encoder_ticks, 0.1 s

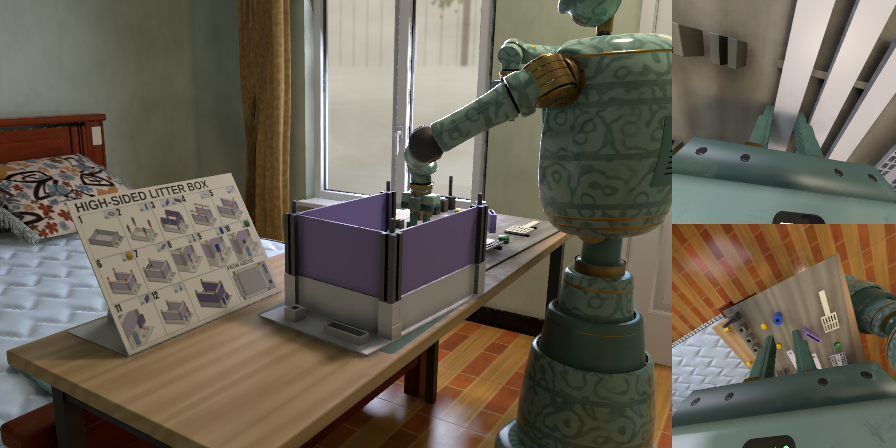R joints 111 46 -97 98 -116 114 -75, 481 -234 1134, 0 0 -100, -100 0 0, 24. L joints 61 32 -83 82 89 -89 -1, 477 187 805, 0 0 -100, -98 -20 0, 29. Torso joints 377. Base. Camera -746 1544 1265, 75 -62 -23, -64 -77 0
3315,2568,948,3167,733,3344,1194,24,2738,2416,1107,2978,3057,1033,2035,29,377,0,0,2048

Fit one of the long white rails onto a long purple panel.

3315,2568,948,3167,733,3344,1195,24,2744,2420,1108,2988,3064,1023,2043,0,377,0,0,2048
